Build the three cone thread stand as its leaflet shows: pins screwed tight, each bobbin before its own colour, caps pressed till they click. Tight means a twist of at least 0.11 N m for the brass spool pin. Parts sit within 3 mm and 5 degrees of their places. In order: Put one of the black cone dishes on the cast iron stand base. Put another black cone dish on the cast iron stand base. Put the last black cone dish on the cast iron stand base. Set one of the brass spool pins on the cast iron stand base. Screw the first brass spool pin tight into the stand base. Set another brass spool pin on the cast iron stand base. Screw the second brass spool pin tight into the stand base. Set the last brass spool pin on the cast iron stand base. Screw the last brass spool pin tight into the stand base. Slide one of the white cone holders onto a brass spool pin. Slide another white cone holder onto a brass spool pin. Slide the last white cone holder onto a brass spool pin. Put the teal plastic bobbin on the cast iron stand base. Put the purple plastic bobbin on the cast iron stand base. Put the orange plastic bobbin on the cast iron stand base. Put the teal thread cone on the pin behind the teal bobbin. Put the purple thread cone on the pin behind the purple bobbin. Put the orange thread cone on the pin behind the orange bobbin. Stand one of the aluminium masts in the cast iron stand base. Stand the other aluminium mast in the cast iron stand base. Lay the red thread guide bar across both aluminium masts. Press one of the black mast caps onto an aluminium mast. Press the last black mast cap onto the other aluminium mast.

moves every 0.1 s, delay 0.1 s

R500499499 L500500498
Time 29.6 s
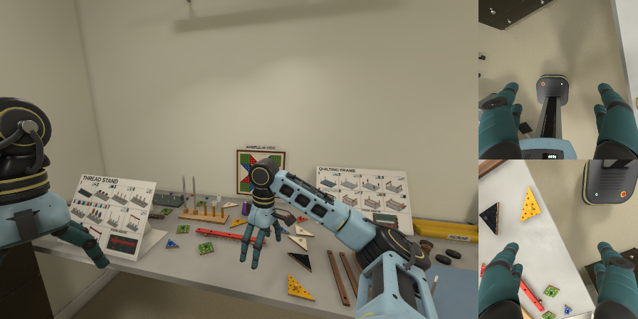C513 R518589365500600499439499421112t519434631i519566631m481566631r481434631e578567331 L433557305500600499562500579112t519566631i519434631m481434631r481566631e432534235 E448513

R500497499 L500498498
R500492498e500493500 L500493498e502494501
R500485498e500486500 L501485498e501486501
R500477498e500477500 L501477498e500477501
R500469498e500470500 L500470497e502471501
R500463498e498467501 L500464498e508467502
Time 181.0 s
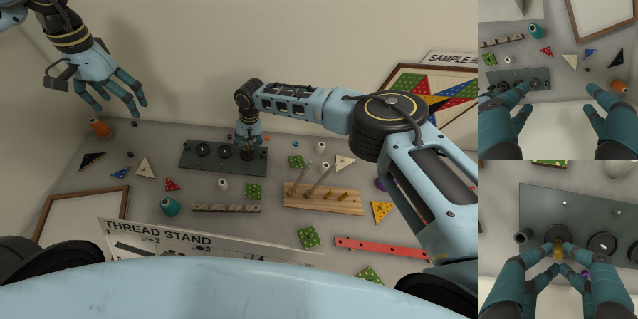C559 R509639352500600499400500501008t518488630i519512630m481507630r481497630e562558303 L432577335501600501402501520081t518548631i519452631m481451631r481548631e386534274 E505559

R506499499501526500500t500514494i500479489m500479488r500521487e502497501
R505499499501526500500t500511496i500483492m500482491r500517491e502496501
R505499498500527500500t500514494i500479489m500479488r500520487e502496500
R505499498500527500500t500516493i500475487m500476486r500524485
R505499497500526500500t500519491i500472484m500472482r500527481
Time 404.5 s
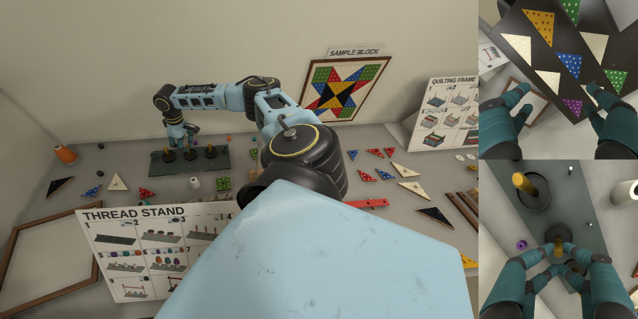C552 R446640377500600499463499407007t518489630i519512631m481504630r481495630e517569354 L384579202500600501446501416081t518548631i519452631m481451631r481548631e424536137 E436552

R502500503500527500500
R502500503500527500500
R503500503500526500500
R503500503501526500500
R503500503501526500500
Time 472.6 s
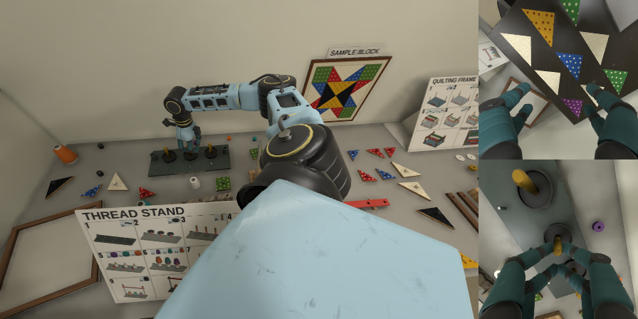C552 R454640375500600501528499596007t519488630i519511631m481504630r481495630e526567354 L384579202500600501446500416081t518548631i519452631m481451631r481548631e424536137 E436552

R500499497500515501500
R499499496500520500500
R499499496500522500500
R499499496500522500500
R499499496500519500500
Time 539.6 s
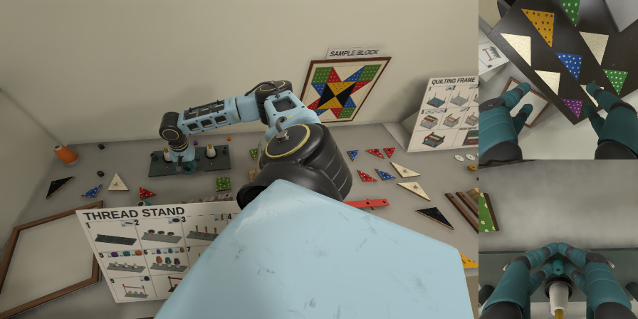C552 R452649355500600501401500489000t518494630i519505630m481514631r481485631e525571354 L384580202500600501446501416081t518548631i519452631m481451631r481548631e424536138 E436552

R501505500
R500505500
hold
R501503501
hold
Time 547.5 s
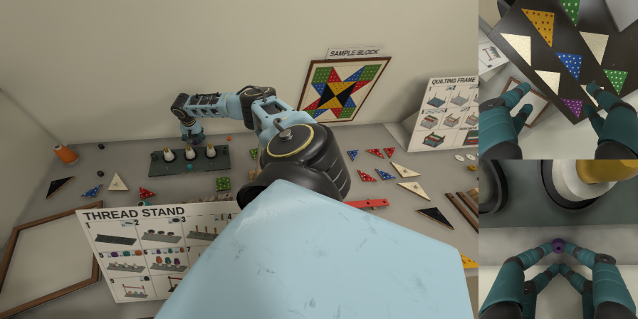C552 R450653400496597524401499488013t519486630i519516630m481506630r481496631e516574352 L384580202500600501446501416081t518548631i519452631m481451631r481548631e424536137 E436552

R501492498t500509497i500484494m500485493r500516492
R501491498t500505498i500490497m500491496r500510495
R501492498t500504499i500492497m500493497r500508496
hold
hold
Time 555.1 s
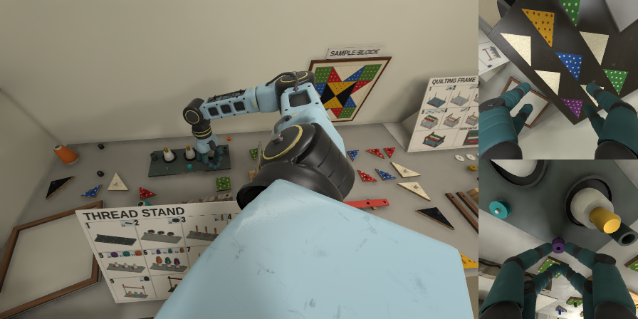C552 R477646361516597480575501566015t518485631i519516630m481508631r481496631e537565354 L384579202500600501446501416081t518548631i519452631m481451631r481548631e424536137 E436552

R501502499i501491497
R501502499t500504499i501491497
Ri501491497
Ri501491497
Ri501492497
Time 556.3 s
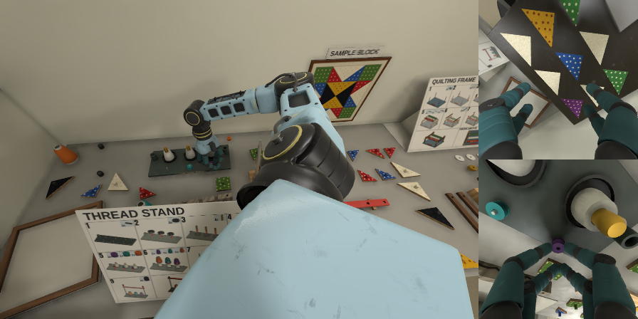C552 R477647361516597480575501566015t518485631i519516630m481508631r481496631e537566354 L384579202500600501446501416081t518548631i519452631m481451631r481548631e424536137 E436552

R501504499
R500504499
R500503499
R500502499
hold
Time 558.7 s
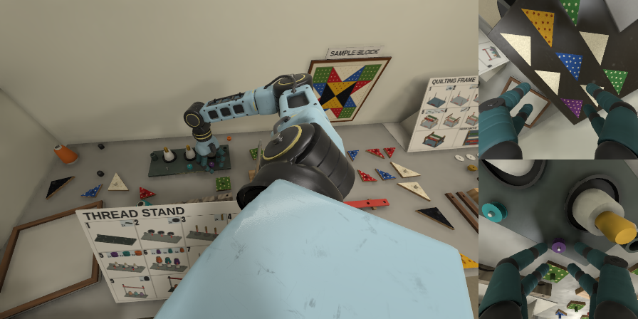C552 R477649361516597481575501566039t518477631i519532631m481522631r481478631e537566354 L384579202500600501446501416081t518548631i519452631m481451631r481548631e424536137 E436552

Ri500494500
Ri500490500
Ri500490500
R501499499
R501493499
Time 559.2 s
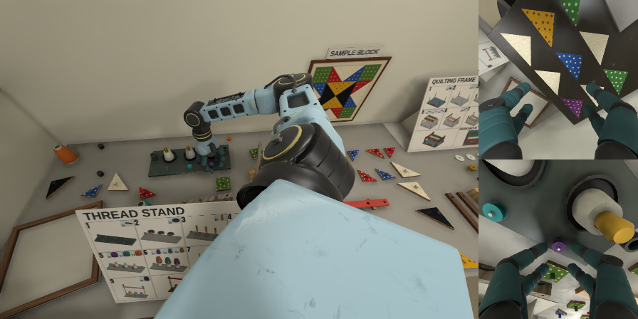C552 R477649361516597480575501566030t518478631i519524631m481522631r481478631e537566354 L384579202500600501446501416081t518548631i519452631m481451631r481548631e424536137 E436552

R501485499
R501473499
R501464499
R503461502500498500500
R504463505500495500500
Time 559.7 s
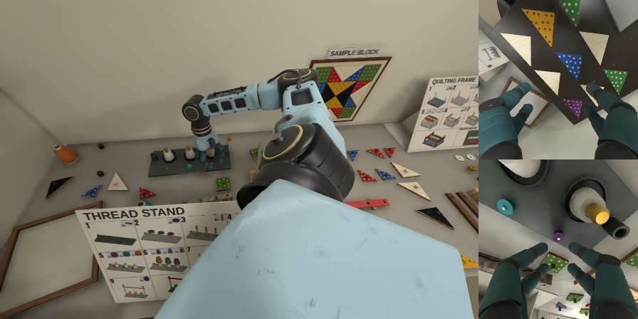C552 R477639361516597481575501567029t518478631i519523631m481522631r481478631e539562354 L384579202500600501446501416081t518548631i519452631m481451631r481548631e424536137 E436552

R506472508500489501500
R505482508500483502500
R505489508500479503500
R505493508500476503500
R505495508500475503500
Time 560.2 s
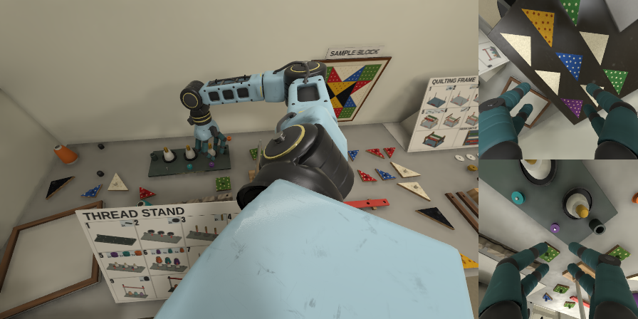C552 R479631364517597484559503581029t518478631i519523631m481522631r481478631e541559354 L384579202500600501446501416081t518548631i519452631m481451631r481548631e424536137 E436552

R506496509501475503500
R506497509501476503500
R506497510501476503500
R506498511500475503500
R506498511500475503500
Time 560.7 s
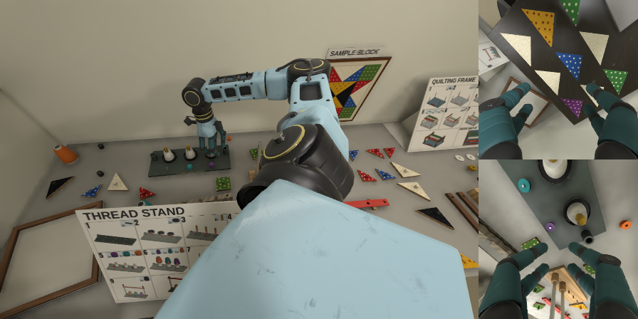C552 R480630368517598491529504596029t518478631i519523631m481522631r481478631e543558354 L384579202500600501446501416081t518548631i519452631m481451631r481548631e424536137 E436552

R507498511500475503500
R507498511501476503500
R507498511501476503500
R507498511501475503500
R506498511501475503500
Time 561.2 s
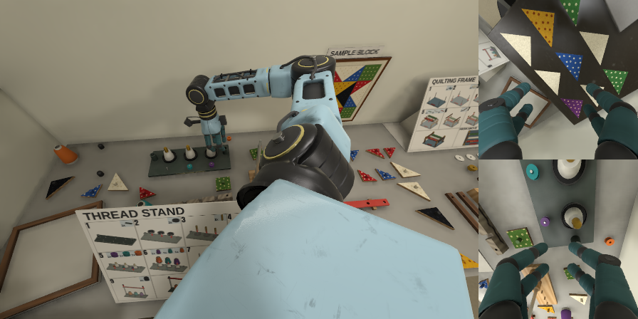C552 R482630373515599497496504600029t518478631i519523631m481522631r481478631e545556354 L384579202500600501446501416081t518548631i519452631m481451631r481548631e424536137 E436552

R506498511501475503500
R507498511500476503500
R507498511500476503500
R507499510500476503500
R507499510501475504500
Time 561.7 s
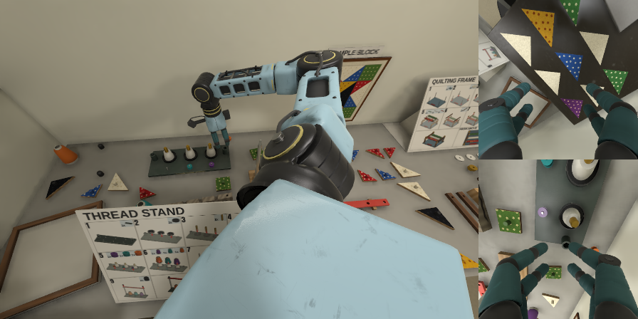C552 R484629378512599501464503593029t518478631i519523631m481522631r481478631e548553353 L384579202500600501446501416081t518548631i519452631m481451631r481548631e424536137 E436552

R507499510501475504500
R506499510501475504500
R506500510500476503500
R506501510500476503500
R506502512500475502500
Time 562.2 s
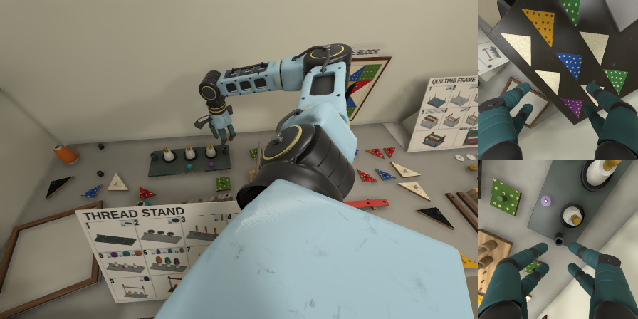C552 R486630382506600504435500576029t518478631i519523631m481522631r481478631e550550352 L384579202500600501446501416081t518548631i519452631m481451631r481548631e424536137 E436552

R506503514500475502500
R506504515500475501500
R506505515500475501500
R505506515500475500500
R504507515500475500500
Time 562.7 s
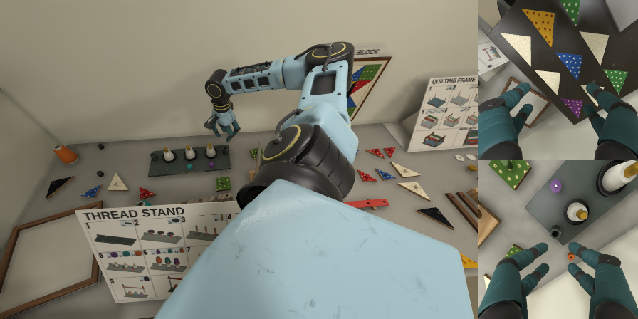C552 R487631387502600505414499550029t518478631i519523631m481522631r481478631e551549352 L384579202500600501446501416081t518548631i519452631m481451631r481548631e424536137 E436552

R504508515500475500500
R504509514500476500500
R504509513500476501500
R503510512500476501500
R503514512500479501500
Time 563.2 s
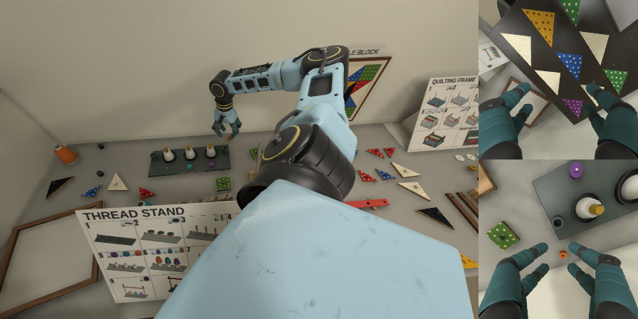C552 R489635393500600505402499519029t518478631i519523631m481522631r481478631e549552352 L384579202500600501446501416081t518548631i519452631m481451631r481548631e424536137 E436552

R502518513500483500500
R502524512500489500500
R501527510
R501526507
R501521504
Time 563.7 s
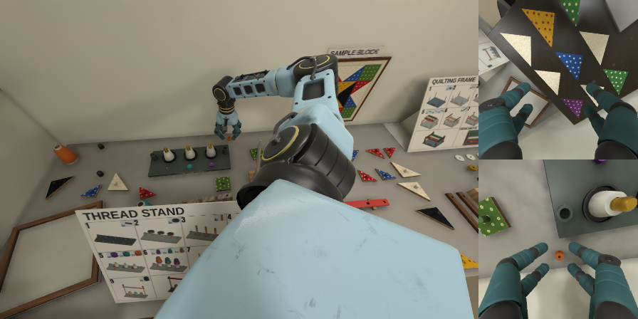C552 R489644397499600504400499504029t518478631i519523631m481522631r481478631e546557353 L384579202500600501446501416081t518548631i519452631m481451631r481548631e424536137 E436552

R501513501
hold
hold
hold
hold
R500501500
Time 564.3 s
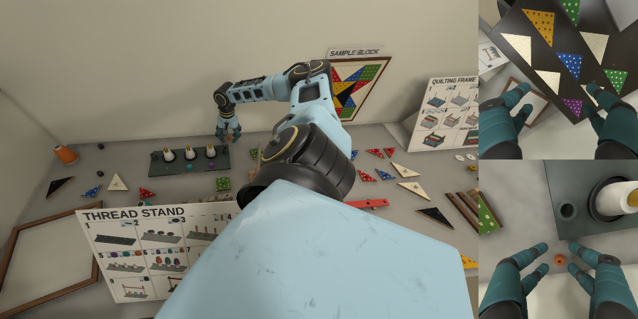C552 R489647398499600505400499504029t518478631i519523631m481522631r481478631e545559353 L384579202500600501446501416081t518548631i519452631m481451631r481548631e424536137 E436552

R499503501
R499506502
R499508502
R499510502
R499510501i500498499m500499500r500502500
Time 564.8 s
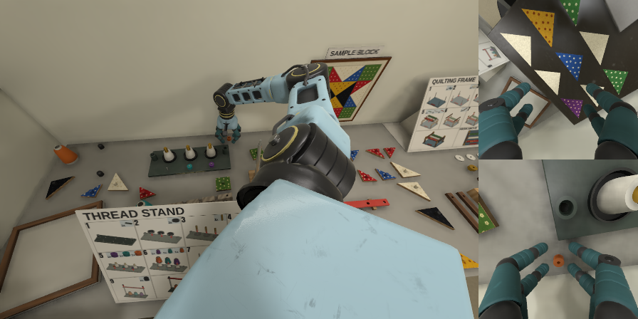C552 R488650399499600504400499504029t518478631i519523631m481522631r481478631e543561353 L384579202500600501446501416081t518548631i519452631m481451631r481548631e424536137 E436552

R500509501i500499500m500499500r500501500
R500508500m500500501
R500507499m500501500r500499500
R501505499
hold
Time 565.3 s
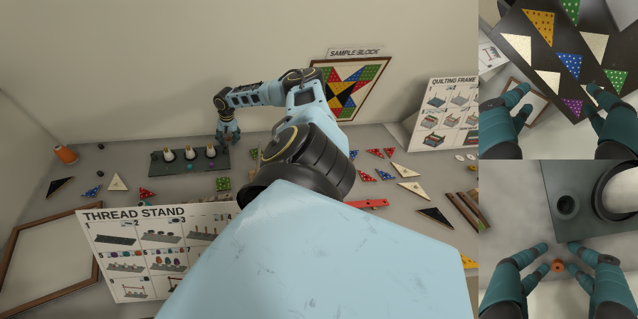C552 R488653399499600505400499504028t518478631i519522631m481522631r481478631e542563353 L384579202500600501446501416081t518548631i519452631m481451631r481548631e424536137 E436552

hold
hold
Rt500504500i500495500m500495500r500505500
hold
Rt500504500r500505500
Rt500504500i500494500m500495500r500505500
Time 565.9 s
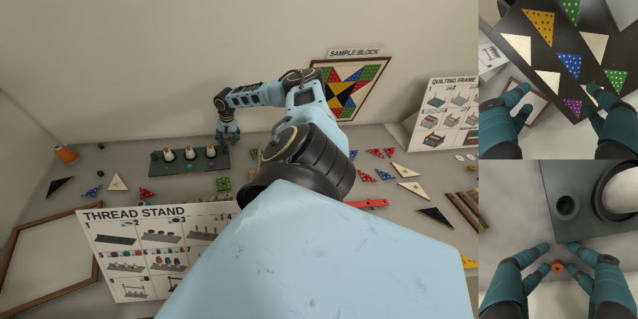C552 R488653399499600505400499504023t518481631i519520631m481519631r481481631e542563354 L384580202500600501446501416081t518548631i519452631m481451631r481548631e424536138 E436552

Rt500504500m500495500r500505500
Rt500504500i500494500m500495500r500505500
Rt500504501i500494500m500501500r500500499
Rt500504501i500494500m500501500r500500499
Rt500505500i500494499
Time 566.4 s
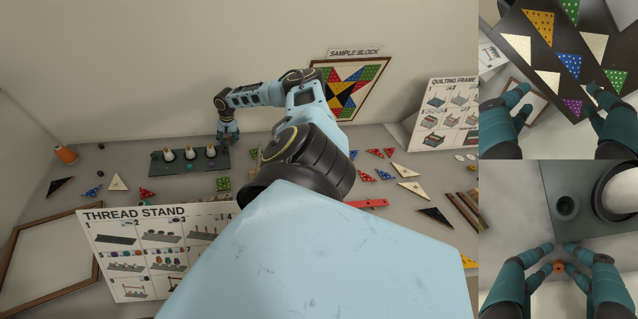C552 R488653399499600505400499504011t518487631i519514631m481517632r481484631e542563354 L384580202500600501446501416081t518548631i519452631m481451631r481548631e424536138 E436552

Rt500506500i500494500
Rt500506500i500495500
Rt500505500i500495500
Rt500502498i500497498m500495498r500503499
Rt500506496i500490495m500487495r500511496
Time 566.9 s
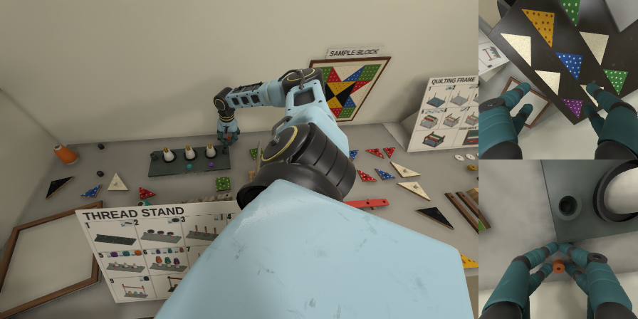C552 R488653399499600504400499504000t518493632i519508631m481518632r481484631e542563354 L384579202500600501446501416081t518548631i519452631m481451631r481548631e424536138 E436552

Rt500510494i500484491m500481492r500517493
Rt500511495i500483491m500480492r500519492
R501499499
Rm500482492
R501497499
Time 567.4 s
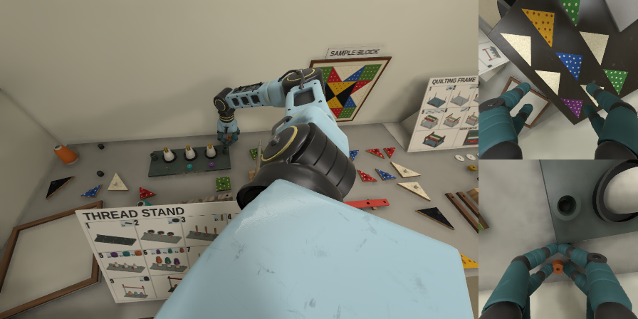C552 R488654399499600505400499504000t518495630i519506630m481514631r481485630e542563353 L384579202500600501446500416081t518548631i519452631m481451631r481548631e424536137 E436552

R501496499
R501493499
R501491499
R500490499
R500490499
hold
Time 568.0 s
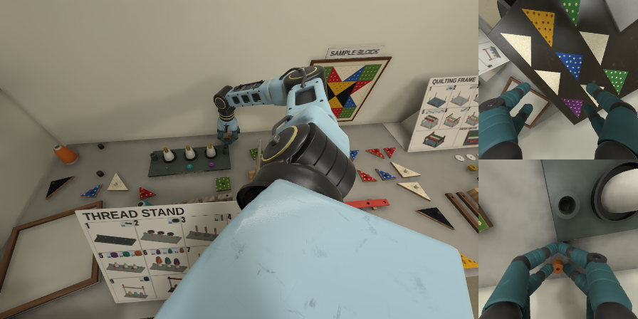C552 R488651399499600505400499504000t518495630i519506630m481514631r481485630e543562353 L384579202500600501446500416081t518548631i519452631m481451631r481548631e424536137 E436552

hold
hold
hold
R501492499
R501485498
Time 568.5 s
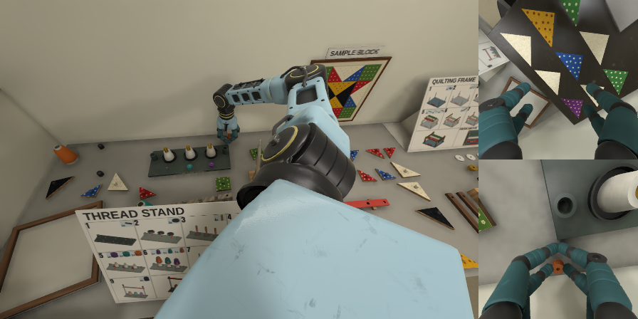C552 R488650399499600505400499504000t518495630i519506630m481514631r481485630e543561353 L384579202500600501446500416081t518548631i519452631m481451631r481548631e424536137 E436552

R501474496
R501466495
R498460492
R494459488
R487466482m500482492
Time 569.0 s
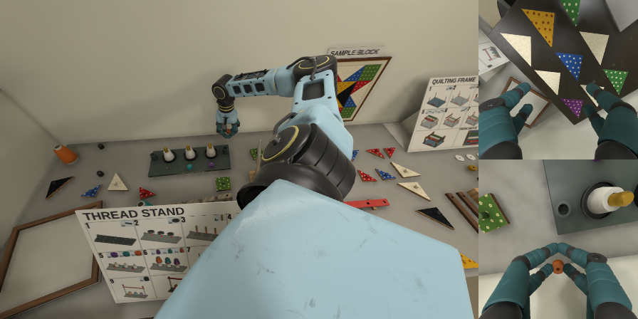C552 R488638397499600505400499504000t518495630i519506630m481514631r481485630e547555353 L384579202500600501446500416081t518548631i519452631m481451631r481548631e424536137 E436552

R480476476
R472486470
R466492466500499500500
R462495463
R460496462
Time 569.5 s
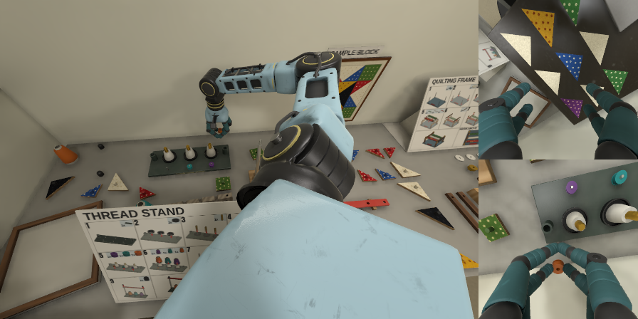C552 R477631386499600505400499503000t518495630i519506630m481514631r481485630e546555353 L384579202500600501446500416081t518548631i519452631m481451631r481548631e424536137 E436552

R461497461
R462497461
R463498462500499501500
R462498463
R461501464
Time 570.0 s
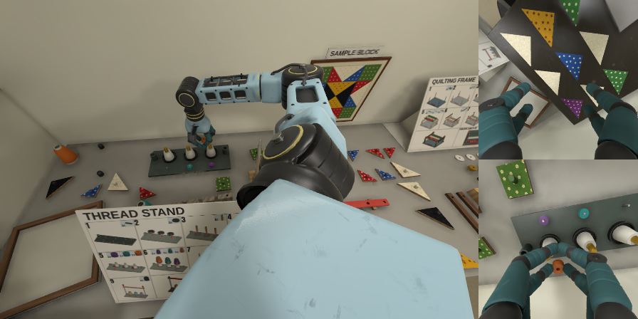C552 R463630371499600505400499503000t518495630i519506630m481514631r481485630e538563354 L384579202500600501446500416081t518548631i519452631m481451631r481548631e424536137 E436552

R460504466
R459508469e462522498
R457510473
R456511474
R457511475
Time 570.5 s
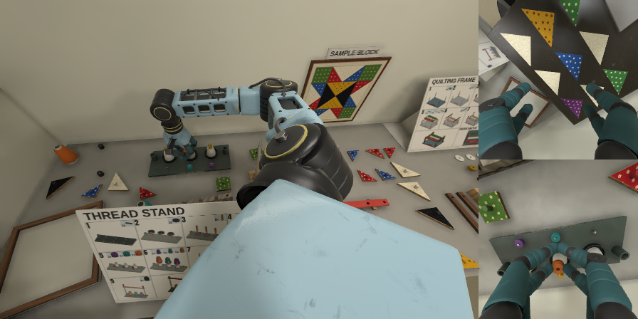C552 R447634360499600505400499502000t518495630i519506630m481514631r481485630e524572353 L384580202500600501446500416081t518548631i519452631m481451631r481548631e424536137 E436552

R459514477
R462516480
R468519486
R475521492
R484521496
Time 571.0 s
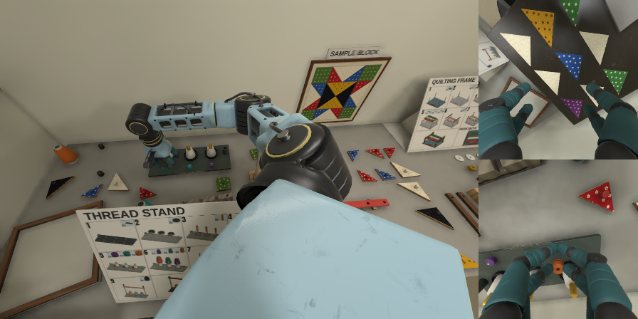C552 R432640352499600505400499502000t518495630i519506630m481514631r481485630e510578349 L384580202500600501446501416081t518548631i519452631m481451631r481548631e424536137 E436552

R492519498
R497513499
hold
hold
hold
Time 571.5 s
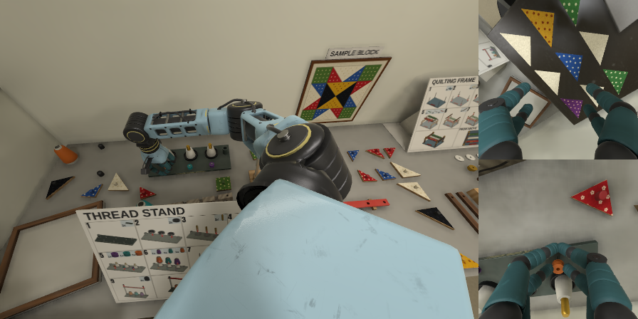C552 R430645352499600505400499502000t518495630i519506630m481514631r481485630e507580347 L384580202500600501446501416081t518548631i519452631m481451631r481548631e424536137 E436552

R501500500
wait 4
R501500500
R500501501
R500503501
R500503501
R501504500
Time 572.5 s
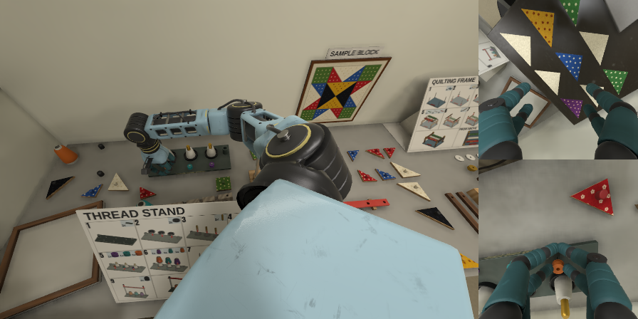C552 R430646352499600505400498502000t518495630i519506630m481514631r481485630e507580347 L384580202500600501446501416081t518548631i519452631m481451631r481548631e424536137 E436552

R501503500
R501503500
R501503500
hold
R501502500
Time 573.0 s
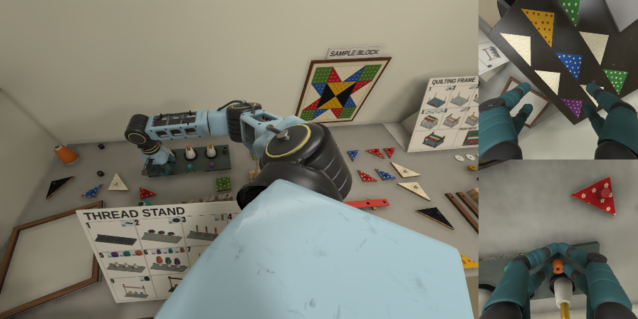C552 R430647352499600505400499502000t518495630i519506630m481514631r481485630e507581346 L384580202500600501446501416081t518548631i519452631m481451631r481548631e424536137 E436552

hold
R501501501
hold
hold
hold
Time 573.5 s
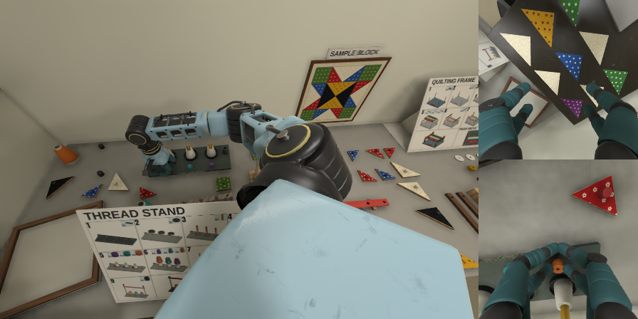C552 R430648353499600505400499502000t518495630i519506630m481514631r481485630e507581346 L384580202500600501446501416081t518548631i519452631m481451631r481548631e424536138 E436552

hold
R501500500
R500501500
R501503500
R501504500
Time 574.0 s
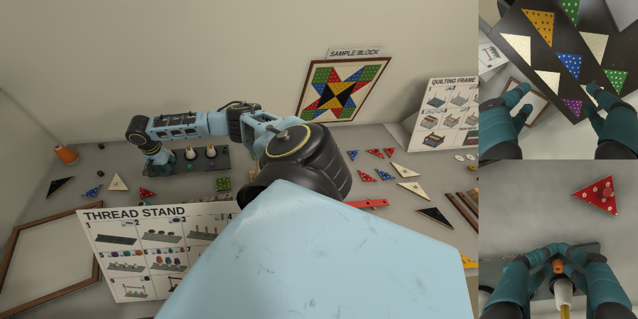C552 R430648353499600505400499502000t518495630i519506630m481514630r481485630e506581346 L384580202500600501446501416081t518548631i519452631m481451631r481548631e424536138 E436552

R501505500
R501505500
R501505500
hold
hold
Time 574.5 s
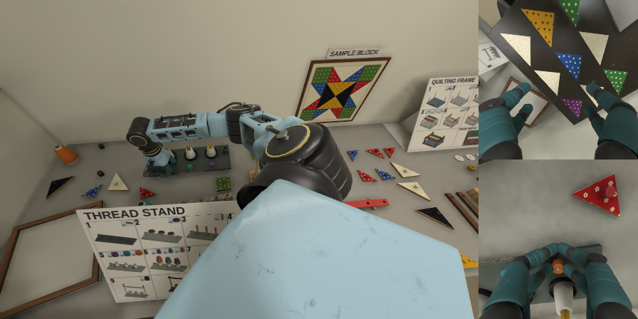C552 R430650353499600505400498502000t518495630i519506630m481514630r481485630e506582346 L384580202500600501446501416081t518548631i519452631m481451631r481548631e424536138 E436552

R501501500
hold
hold
R501501500
R501502500
Rt500504497i500491495m500487495r500513495
